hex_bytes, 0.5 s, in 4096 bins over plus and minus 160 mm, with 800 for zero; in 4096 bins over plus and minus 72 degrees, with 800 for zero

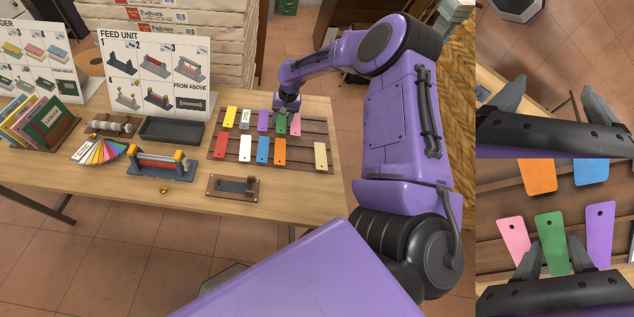R 173 597 578, 0 100 0, -99 0 15, 47. L -516 363 26, 0 100 0, -89 0 -45, 94. Base. Head -27 56. Camera 617, 0 83 56, 100 0 0

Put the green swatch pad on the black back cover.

8008008008008008009B2800800800800800800000800800800800800
